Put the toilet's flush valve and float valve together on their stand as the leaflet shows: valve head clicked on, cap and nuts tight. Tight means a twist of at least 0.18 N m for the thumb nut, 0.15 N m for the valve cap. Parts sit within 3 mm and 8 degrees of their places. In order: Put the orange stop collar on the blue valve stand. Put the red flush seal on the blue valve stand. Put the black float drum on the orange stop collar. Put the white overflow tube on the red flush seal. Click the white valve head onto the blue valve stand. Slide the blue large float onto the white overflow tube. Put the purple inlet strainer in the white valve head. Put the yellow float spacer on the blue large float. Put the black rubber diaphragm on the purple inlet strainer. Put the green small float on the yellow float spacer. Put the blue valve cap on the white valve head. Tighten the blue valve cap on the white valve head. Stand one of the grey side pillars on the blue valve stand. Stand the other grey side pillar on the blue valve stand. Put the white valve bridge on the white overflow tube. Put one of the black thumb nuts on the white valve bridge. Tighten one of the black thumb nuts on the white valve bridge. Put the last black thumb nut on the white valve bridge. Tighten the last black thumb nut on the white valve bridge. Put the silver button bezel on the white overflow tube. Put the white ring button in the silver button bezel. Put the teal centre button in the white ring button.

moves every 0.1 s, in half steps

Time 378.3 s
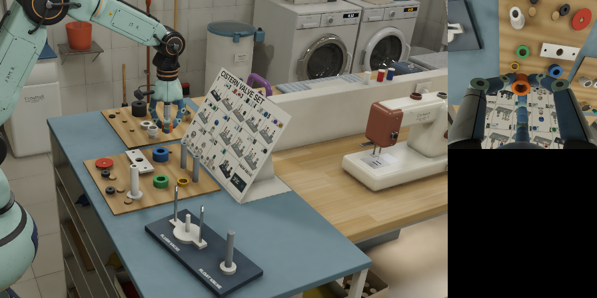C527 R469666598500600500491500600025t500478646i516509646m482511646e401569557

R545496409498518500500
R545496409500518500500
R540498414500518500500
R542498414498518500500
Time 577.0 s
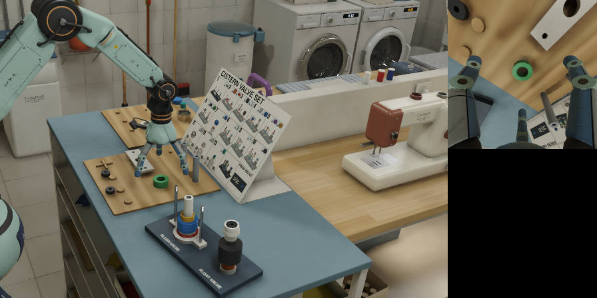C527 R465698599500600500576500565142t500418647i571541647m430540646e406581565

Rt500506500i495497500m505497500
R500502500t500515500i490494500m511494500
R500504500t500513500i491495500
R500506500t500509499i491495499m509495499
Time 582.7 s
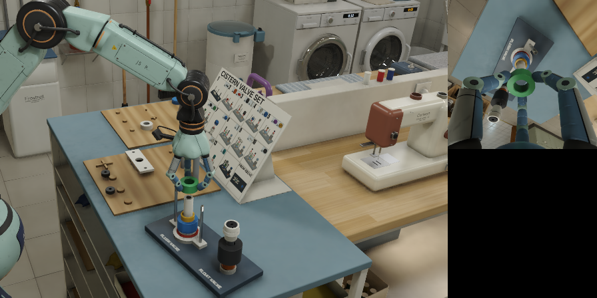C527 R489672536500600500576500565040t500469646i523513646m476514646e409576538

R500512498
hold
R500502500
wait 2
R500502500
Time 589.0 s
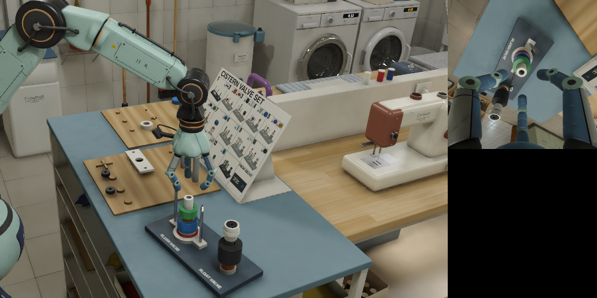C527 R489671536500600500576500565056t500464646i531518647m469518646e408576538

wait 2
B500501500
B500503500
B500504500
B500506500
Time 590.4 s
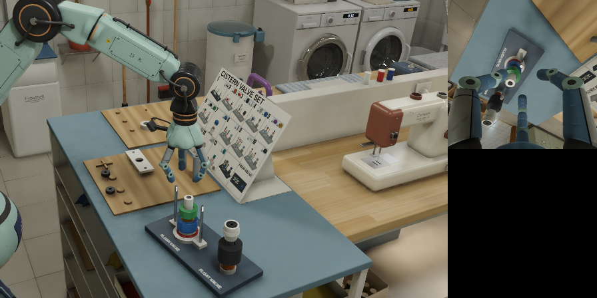C527 R484671546500600500576500565056t500464646i531518647m469518646e403576548

B499520500
B499521500
B499523499
B499525499
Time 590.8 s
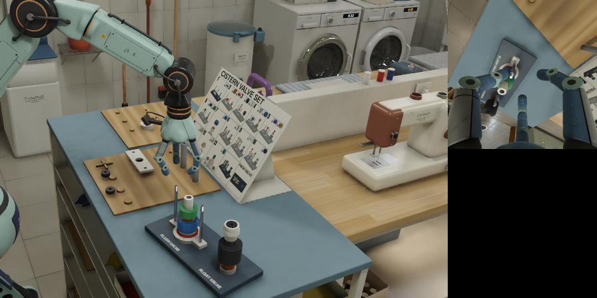C527 R480671554500600500576500565056t500464646i531518647m469518646e399576556

B499526500
B499527500
B499529499
B499530499
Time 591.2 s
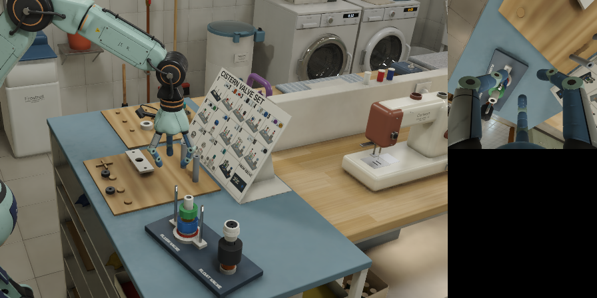C527 R474671564500600500576500564056t500464646i531518647m469518646e394576567

B499531500
B499531500
B499533499
B498534499
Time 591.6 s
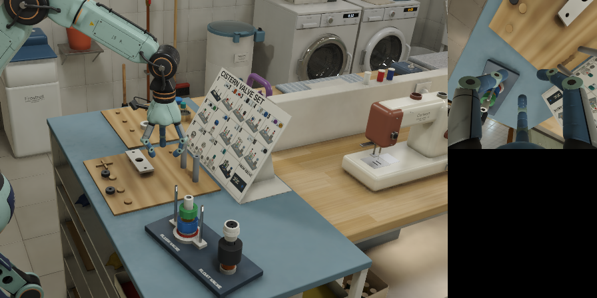C527 R469671575500600500577500564056t500464646i531518647m469518646e387576579

B498534499
B499535500
B499536500
B498537499
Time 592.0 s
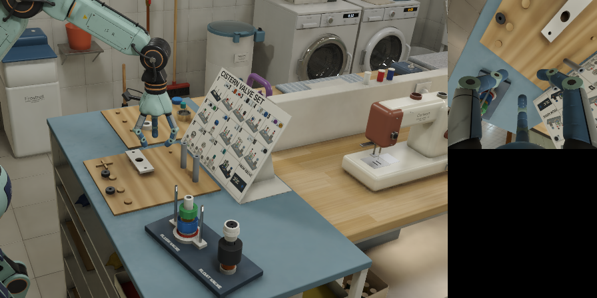C527 R462671588500600500577500564056t500464646i531518647m469518646e380576593

B498537499
B498538499
B499538500
B499540499
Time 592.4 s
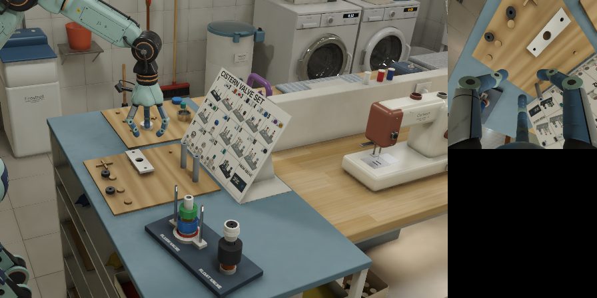C527 R453671605500600500577500564056t500464646i531518647m469518646e373576608

B499540499
B498540499
B498540500
B498540500
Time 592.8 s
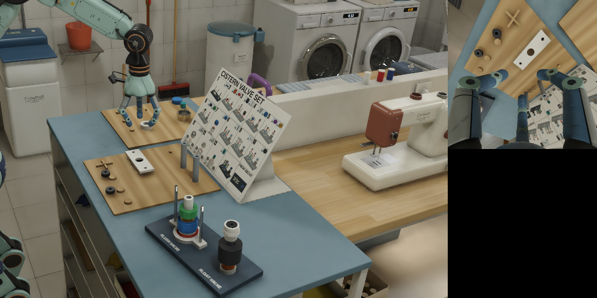C527 R445671620500600500577500564056t500464646i531518647m469518646e365576624

B498541499
B498541499
B499541499
B499541499
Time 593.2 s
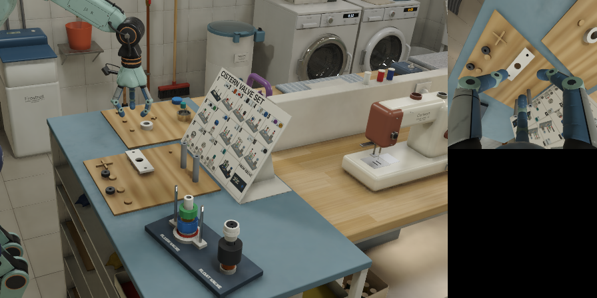C527 R437671636500600500577500564056t500464646i531518647m469518646e357576639

B498541499
B498540500
B498539500
B499540499
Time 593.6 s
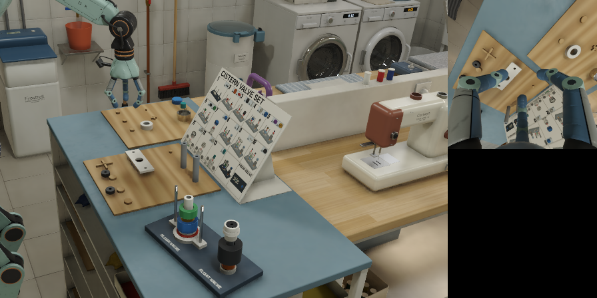C527 R430671652500600500577500564056t500464646i531518647m469518646e349576655

B499539499
B498539499
B498539499
B498538499
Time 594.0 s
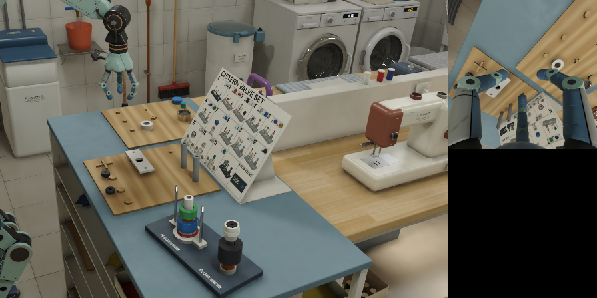C527 R422671667500600500577500563056t500464646i531518647m469518646e341576671

B499536500
B499536500
B499535499
B498535499
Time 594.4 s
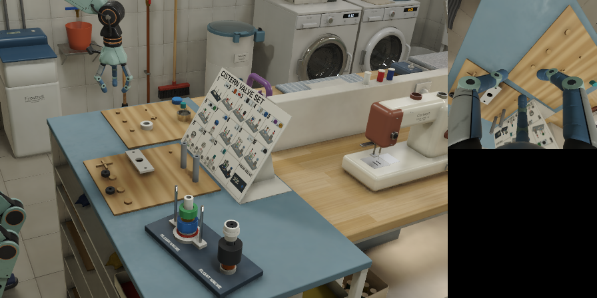C527 R415671681500600500578500563056t500464646i531518647m469518646e334576685

B498533500
B499533500
B499531499
B499530499
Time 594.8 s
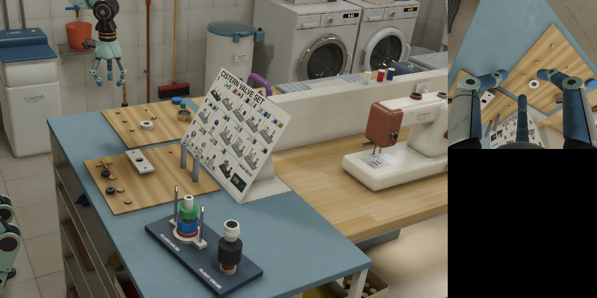C527 R409671694500600500578500563056t500464646i531518647m469518646e328576698

B499530500
B499529500
B499527499
B499525499
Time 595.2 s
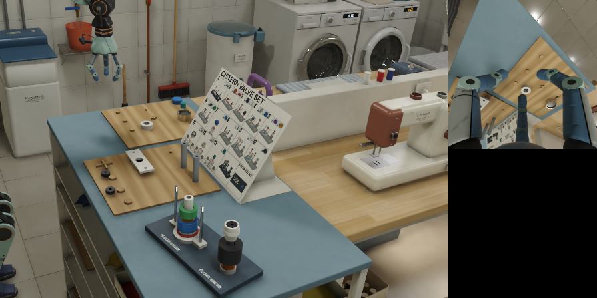C527 R404671704500600500578500563056t500464646i531518647m469518646e323576709

B499524500
B499523500
B499522500
B499520499
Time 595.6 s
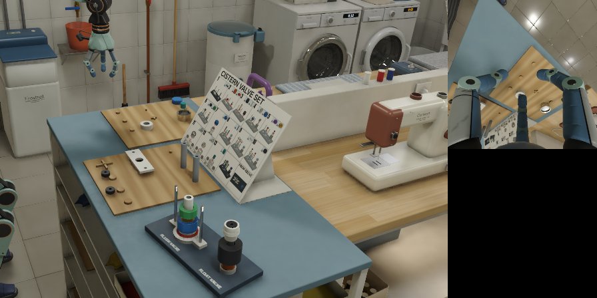C527 R399671714500600500578500563056t500464646i531518647m469518646e318576718

B499518499
B499517500
B499515500
B500514500
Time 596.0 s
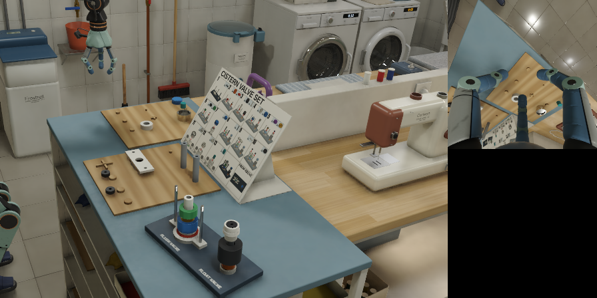C527 R396671721500600500578500563056t500464646i531518647m469518646e315576725

B500512500
B499511500
B499509500
B500507500
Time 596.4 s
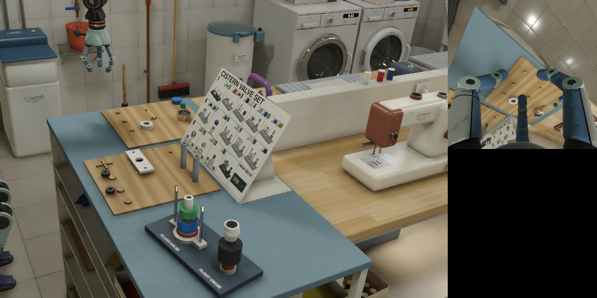C527 R393671725500600500578500563056t500464646i531518647m469518646e313576729

B500505500
B500504500
hold
B501502500
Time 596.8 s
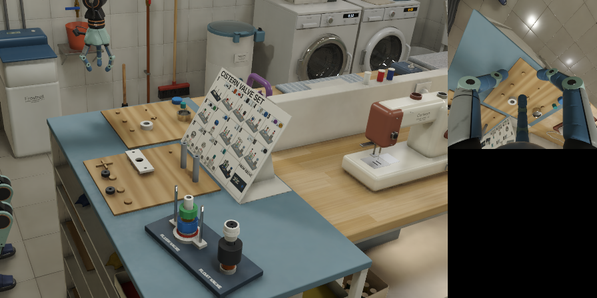C527 R393671727500600500578500563056t500464646i531518647m469518646e312576731

B505507499
B512515499
B518522500
B522527500
